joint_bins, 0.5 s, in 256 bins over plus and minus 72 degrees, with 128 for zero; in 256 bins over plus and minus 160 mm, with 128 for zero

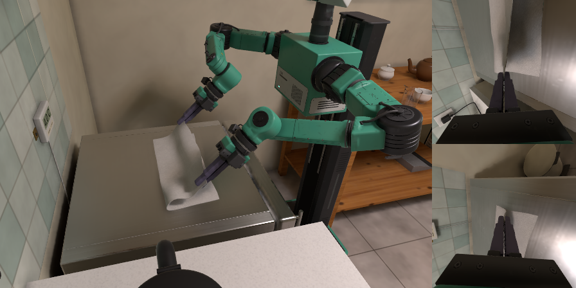R joints 96 29 -95 107 -132 81 173, 514 -25 64, 72 -4 -70, -70 -2 -72, 2. L joints -42 91 26 132 38 -49 153, 520 303 65, 71 0 -70, -70 0 -71, 2. Torso joints 688. Camera 657 911 598, -23 -80 -55, -96 26 2

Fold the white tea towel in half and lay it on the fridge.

90 132 147 146 86 146 126 0 129 102 107 132 87 136 132 1 130
